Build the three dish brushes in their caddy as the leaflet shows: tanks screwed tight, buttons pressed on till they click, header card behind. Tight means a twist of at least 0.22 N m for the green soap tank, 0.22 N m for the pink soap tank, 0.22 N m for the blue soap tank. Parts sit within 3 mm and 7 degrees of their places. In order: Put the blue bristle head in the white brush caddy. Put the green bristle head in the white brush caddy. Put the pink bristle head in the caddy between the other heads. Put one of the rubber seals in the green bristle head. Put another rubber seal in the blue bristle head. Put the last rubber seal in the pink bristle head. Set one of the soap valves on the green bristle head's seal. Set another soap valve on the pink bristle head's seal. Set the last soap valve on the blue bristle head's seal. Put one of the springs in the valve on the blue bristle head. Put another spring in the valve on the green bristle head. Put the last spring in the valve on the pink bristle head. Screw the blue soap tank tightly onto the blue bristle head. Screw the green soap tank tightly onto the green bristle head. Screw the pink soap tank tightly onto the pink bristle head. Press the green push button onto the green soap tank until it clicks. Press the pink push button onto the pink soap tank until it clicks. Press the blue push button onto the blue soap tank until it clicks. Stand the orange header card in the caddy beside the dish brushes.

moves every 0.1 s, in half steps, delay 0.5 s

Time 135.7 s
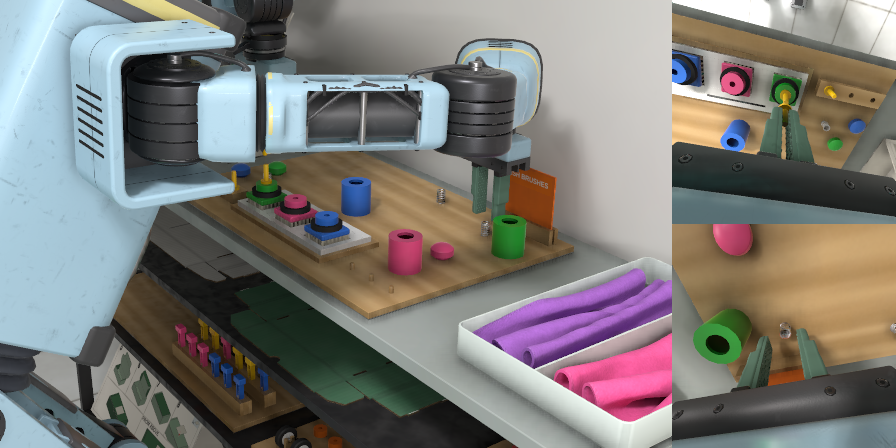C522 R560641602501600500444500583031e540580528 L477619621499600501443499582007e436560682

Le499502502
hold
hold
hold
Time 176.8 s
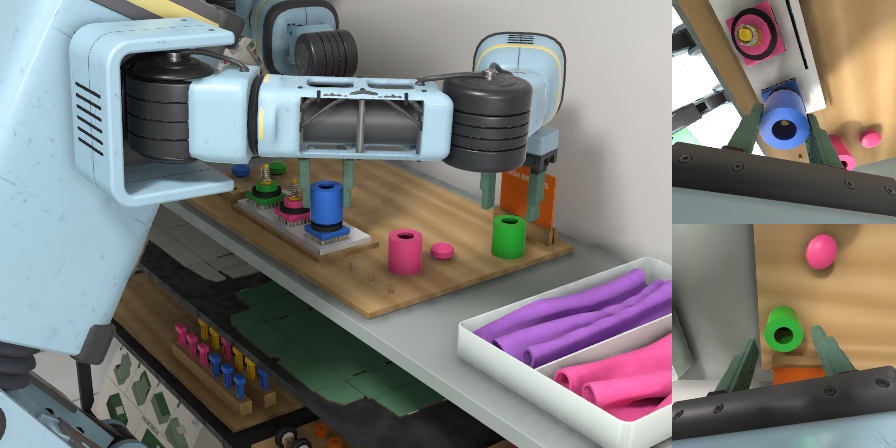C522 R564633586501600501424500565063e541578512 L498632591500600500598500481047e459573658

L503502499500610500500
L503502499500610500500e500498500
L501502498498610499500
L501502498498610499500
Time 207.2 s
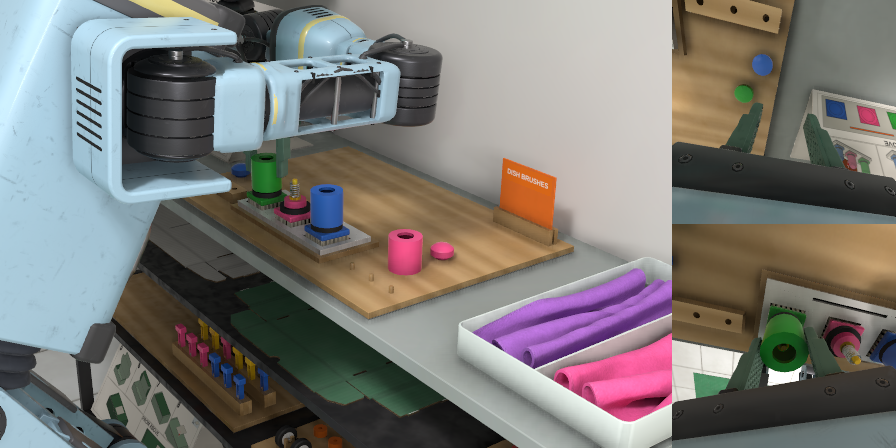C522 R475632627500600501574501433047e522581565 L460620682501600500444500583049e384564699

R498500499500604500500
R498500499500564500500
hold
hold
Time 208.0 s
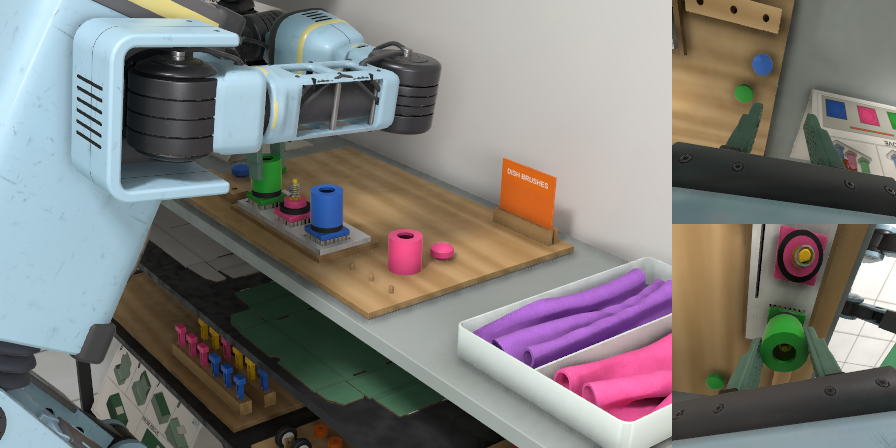C522 R475633626501600501444502417047e522584565 L460620682501600500444500583049e384564699

R500500500500414500500
R500500500500396500500
R500500500501390498500
R500500500501390498500
R500500500499390497500
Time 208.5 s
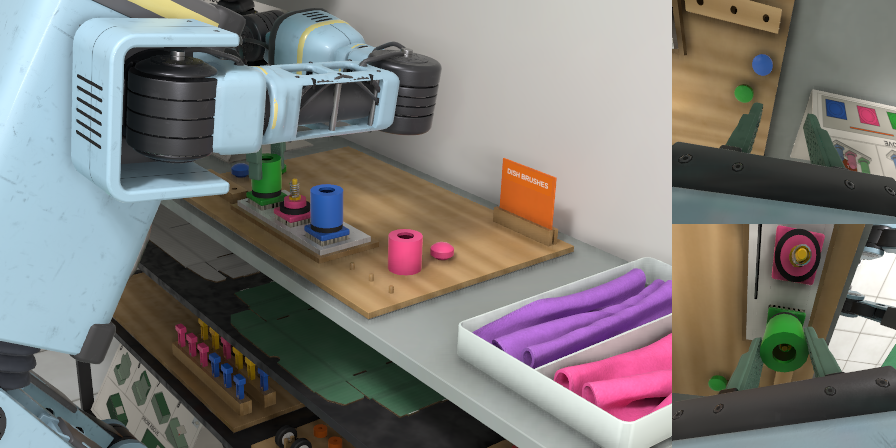C522 R475633626501600501450501413047e522584565 L460620682501600500444500583049e384564699

R500500500498390499500
R500500500500390500500
R500500500500392500500
R500500500501392498500
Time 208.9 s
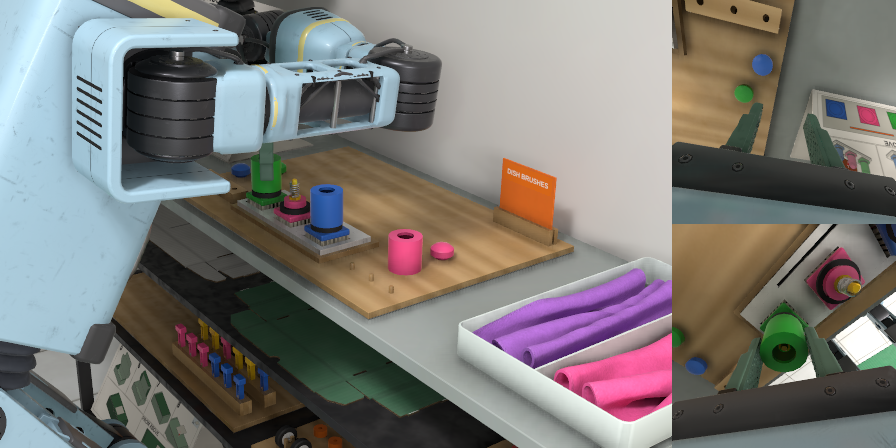C522 R475633626500600502526501403056e522582565 L460620682501600500444500583049e384564699

R500500500501390498500
R500500500500390500500
R500500500500392500500
R500500500500392500500
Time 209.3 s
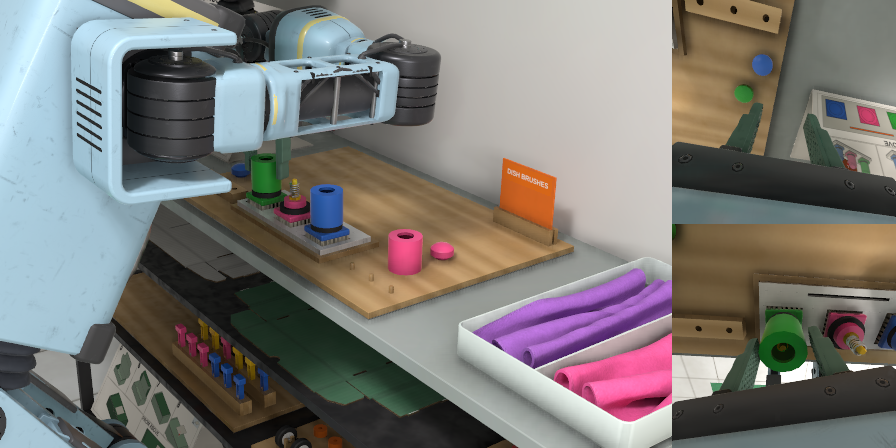C522 R475633626500600501589500454056e522581565 L460620682501600500444500583049e384564699

R500500500500390500500
R500500500500406500486
R500500500500482500500e499494502
R500500500500564500500
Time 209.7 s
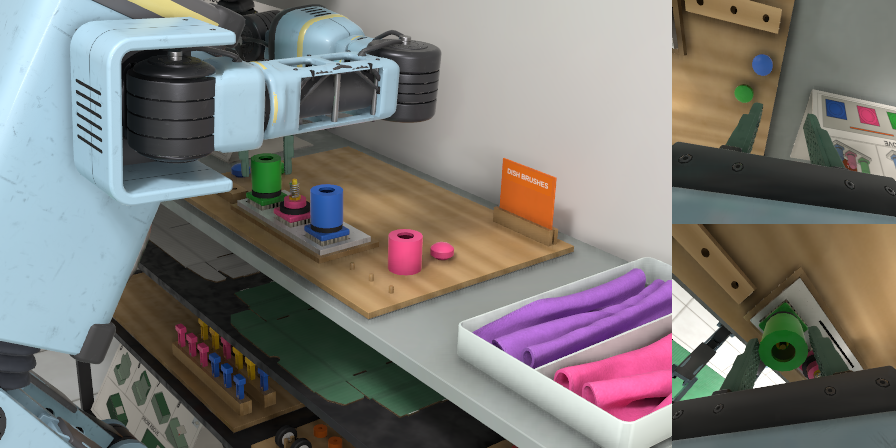C522 R475633626500600501594499534056e522580565 L460620682501600500444500583049e384564699

R500500500500602500500
R500500500500610500500
R500500500500610500500
R500500500500608500500
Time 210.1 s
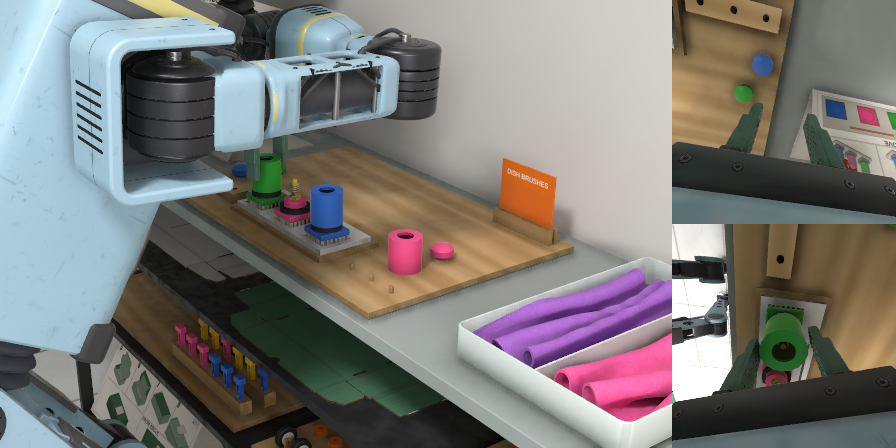C522 R475633626500600501550499587048e522579565 L460620682501600500444500583049e384564699

R500500500502608501500
R500500500502610501500
R502500501499610502500e500500500
R502502501499610502500
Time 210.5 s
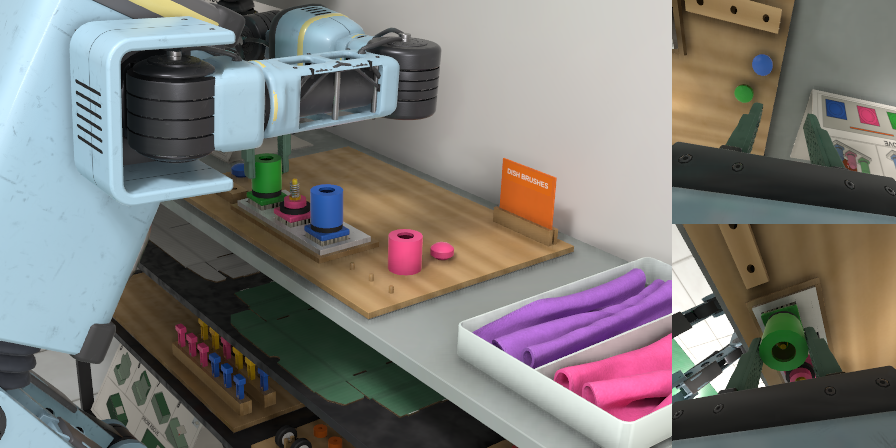C522 R475633626501600501596499529047e522580565 L460620682501600500444500583049e384564699

R500502500500610500500
R500502500500602500500
R500502500500564500500
R500500500500522500500
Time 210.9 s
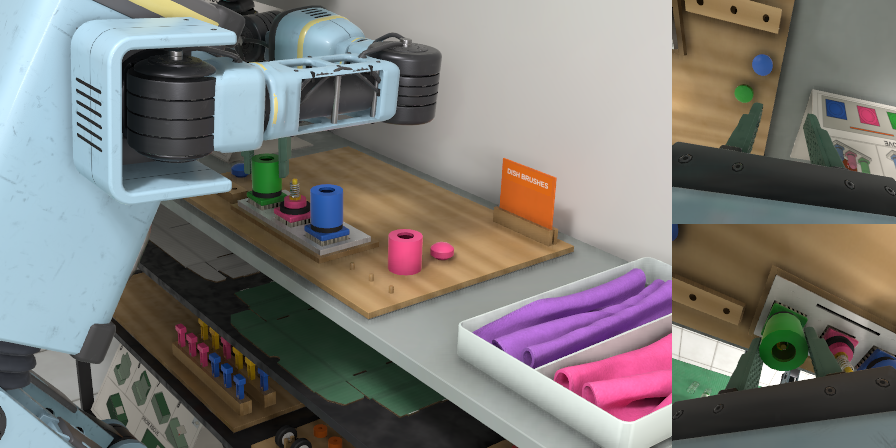C522 R475633626501600502586500449047e522581565 L460620682501600500444500583049e384564699

hold
hold
R502502501500546500490
R502502501500586500500
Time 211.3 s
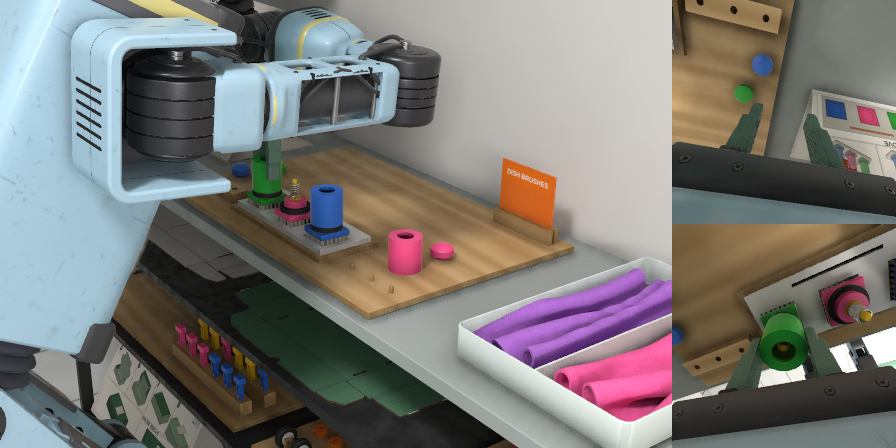C522 R475633626500600501527501404047e522582565 L460620682501600500444500583049e384564699

R500500500500562500500
R500500500500522500500
hold
hold
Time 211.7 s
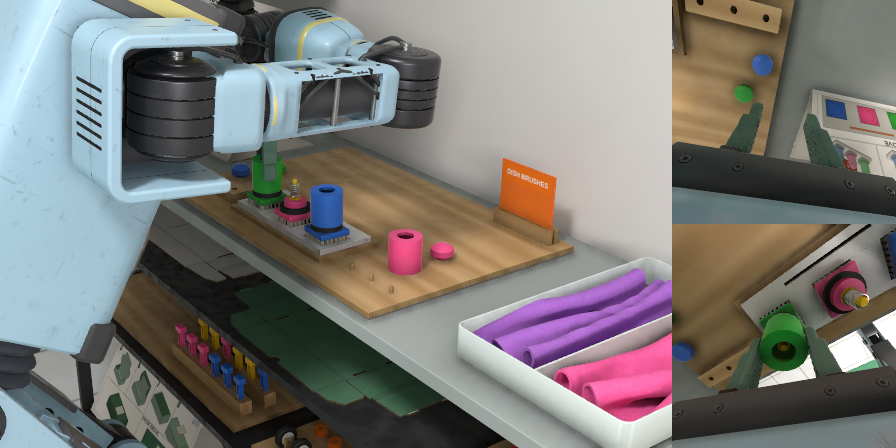C522 R475633626500600501519501402047e522582565 L460620682501600500444500583049e384564699

hold
hold
R501500498500454500514
R501500498501406498508
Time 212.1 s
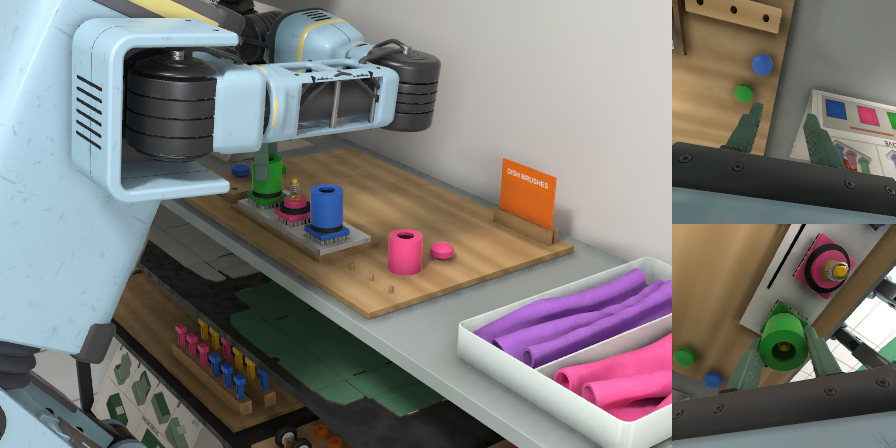C522 R474633626500600501482501402047e522583565 L460620682501600500444500583049e384564699

R500500500501390498500
R499500502500392500500
R500500500500390500500
R500500500500406500481
R500502500500482500500
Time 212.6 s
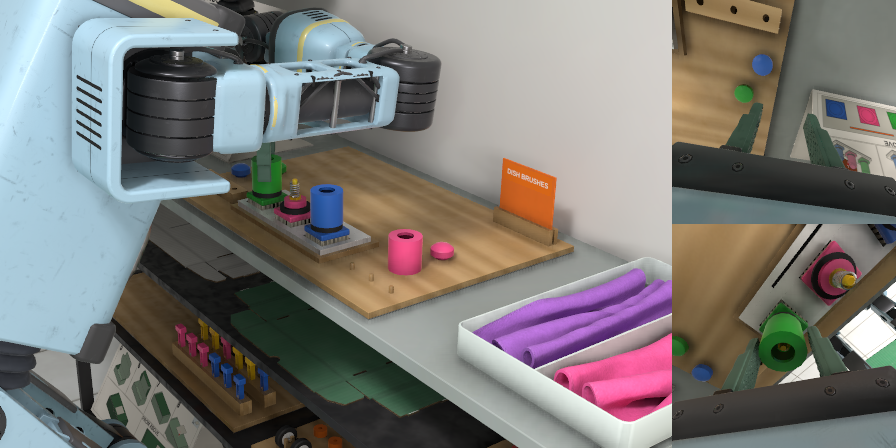C522 R475633626501600501517501401061e522582565 L460620682501600500444500583049e384564699

R502502501500556500500
R500502500500556500500
R500502500500526500500
hold
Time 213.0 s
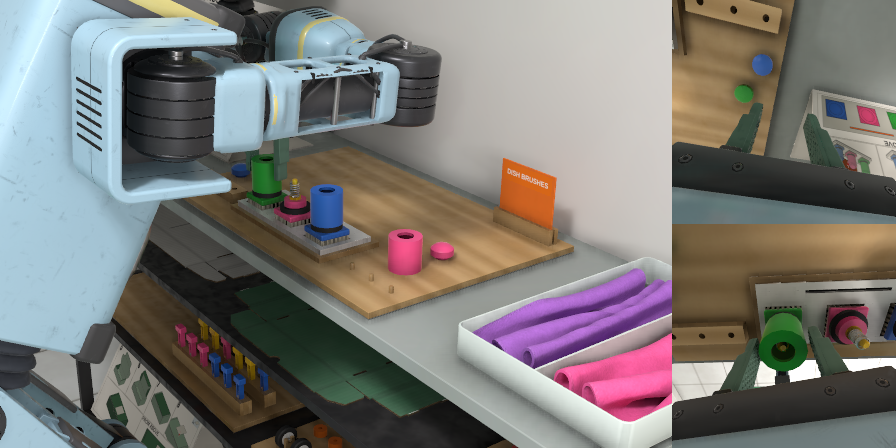C522 R475633626500600501581501442047e522581565 L460620682501600500444500583049e384564699

hold
R502502501500504500514
hold
hold
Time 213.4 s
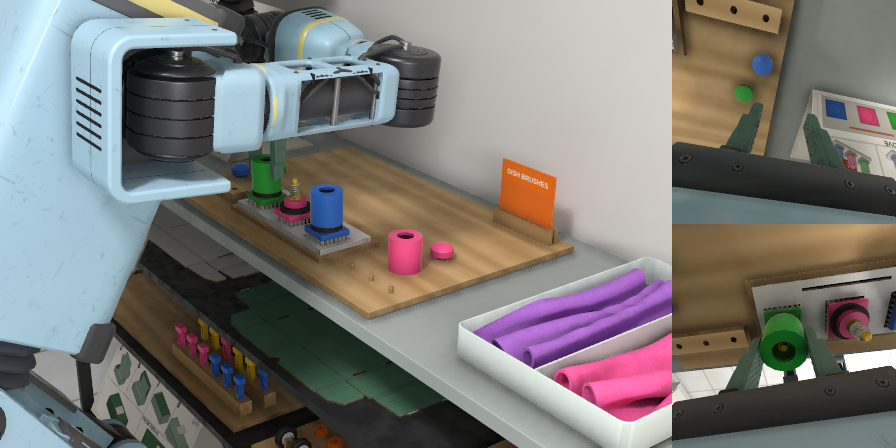C522 R475633626501600501563501422047e522582565 L460620682501600500444500583049e384564699

R500500500
hold
hold
R500496500 L503502499
R500482500 L514510490
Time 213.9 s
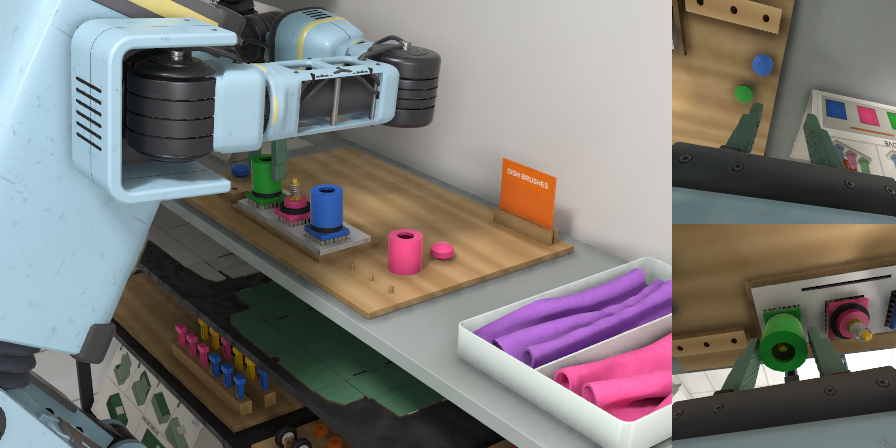C522 R475633627501600501562501421061e522582565 L460620682501600500444500583049e384564699

R501464498500496500500 L527524482
R502442497500470500500 L541544472
R508426491500438500500 L551560465
R527432475500416500500 L551564465
R545452456500404500500 L545560470e555516494
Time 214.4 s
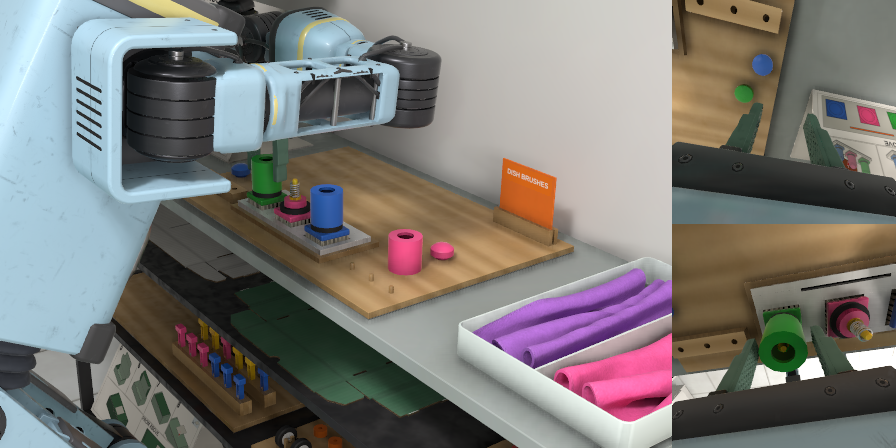C522 R475632626501600501561501421061e522581565 L460620682501600500444500583049e385564699

R554476443500398500500 L531548480
R559496436500396500500 L517534490
R560510437499398497500 L508518496
R560518437499398497500e536510423 L501506498
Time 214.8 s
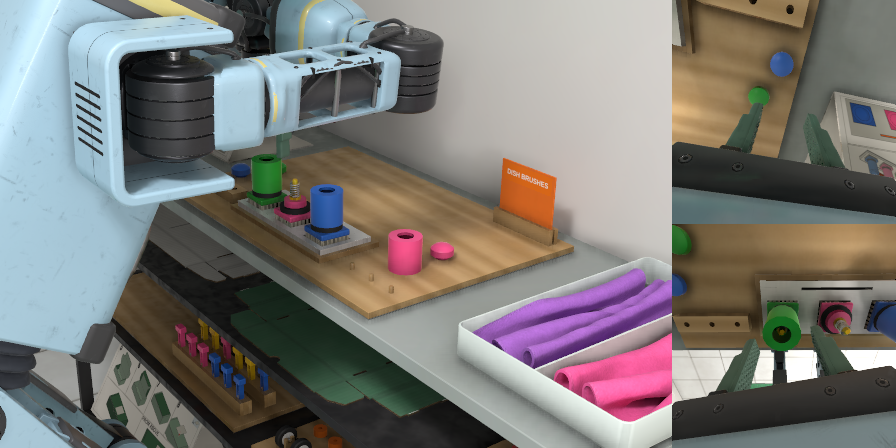C522 R476619625500600502583501444061e524574563 L470631675501600500444500583049e398568698

R560520437498398499500
R560520437500398500500
R558522440500402500500
R558524440498404499500
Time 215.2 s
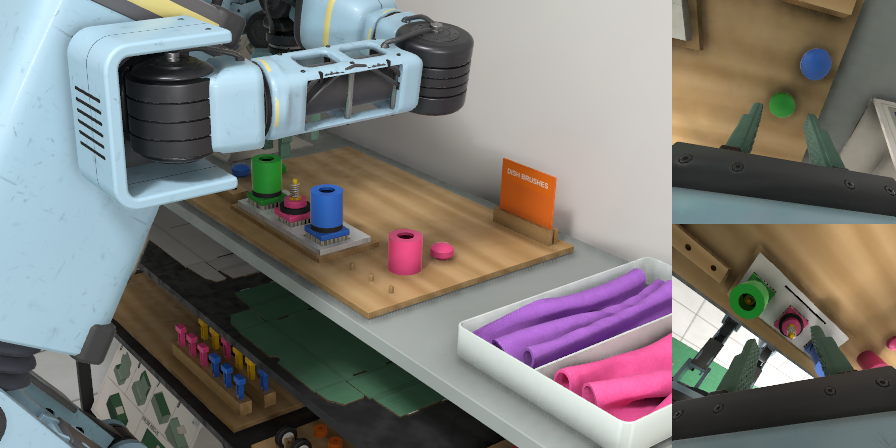C522 R488615612500600502599500517061e534575548 L476640672501600500444500583049e404571698

R556524444498404499500
R553524444498406499500e506508424
R553524444500408500500e502504423
R553524444500408500500e498506421
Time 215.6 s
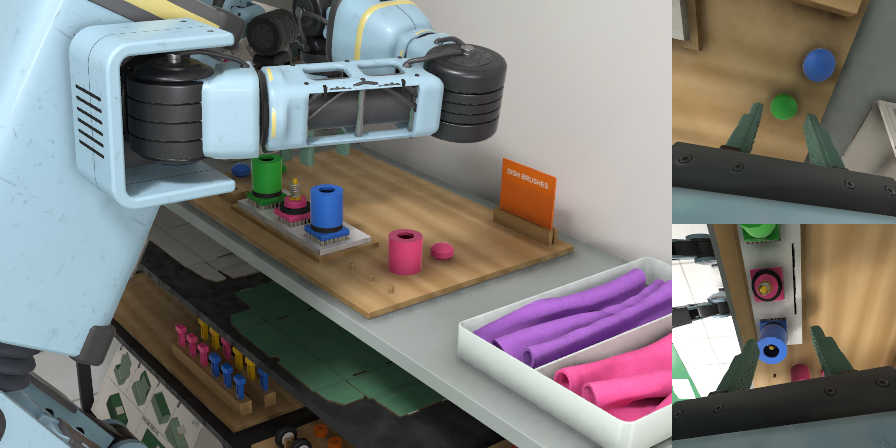C522 R501619598500600502559498580061e540578529 L476640672501600500444500583049e404571698

R551526447501408498500e494508431
R546526451501406498500e493506437
R536526462498414499500
R522524479498434499500
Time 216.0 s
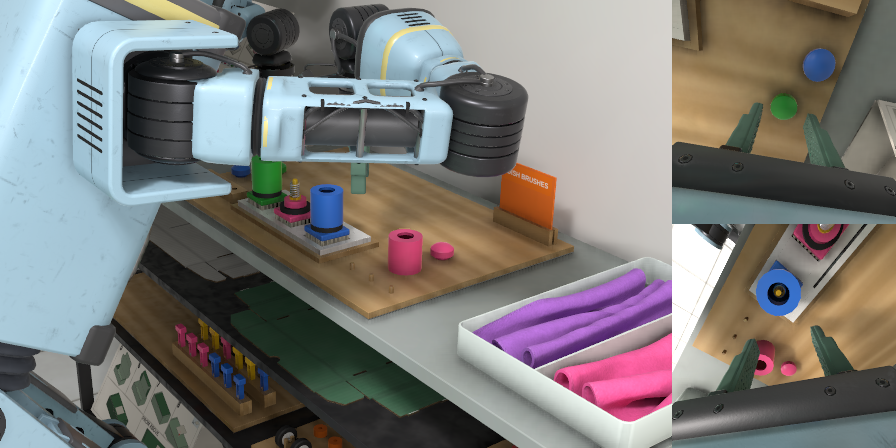C522 R514625586500600501492499600061e541581512 L476640672501600500444500583049e404571698

R508518491500460500500
R502510497500482500500
R501502498
hold
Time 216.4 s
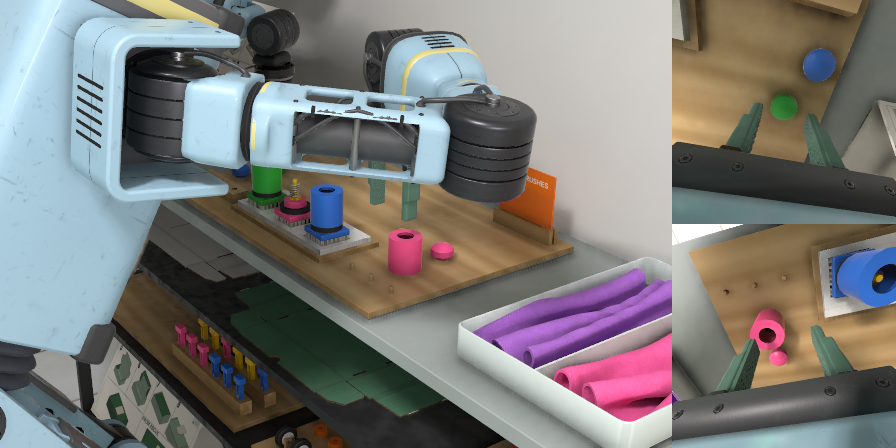C522 R524630575500600501430499571061e540582498 L476640672501600500444500583049e404571698

hold
R501514503
R501530503499500497500
R500540500
